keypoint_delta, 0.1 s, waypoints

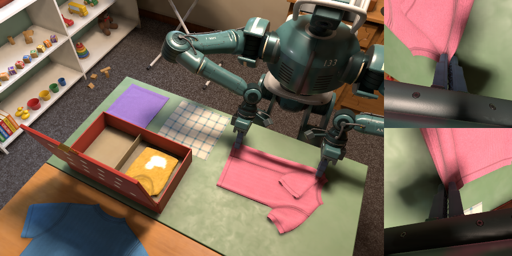R 161 910 619, -17 90 -39, -37 -43 -82, 4. L 435 911 501, -18 90 -39, 37 43 82, 4. Base. Camera 946, -1 79 61, 100 1 0

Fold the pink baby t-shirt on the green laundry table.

R505508511497498495500502502 L506509511497498495500502503 B500499500
